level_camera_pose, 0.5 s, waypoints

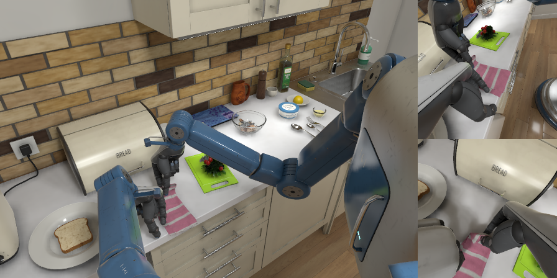R -179 803 817, 3 89 -45, -52 40 75, 0, tips 21 55 176, 23 76 178, 9 64 89, -14 61 79, -32 60 72. L -178 827 669, 19 95 -23, -17 -20 -97, 23, tips 22 -35 177, 21 -98 178, 9 -62 106, -14 -57 94, -30 -56 85. Camera 1765, -1 58 82, 100 2 0
R455701454503589455448540575000t500500500i500500500m500500500r500500500l500500500 L456707417519595477483480403023t500500500i500500500m500500500r500500500l500500500

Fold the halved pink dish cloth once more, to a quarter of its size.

R457697452502590457447537576000t502518494i504481492l501500500 L449696411519595476484479404023l500501499
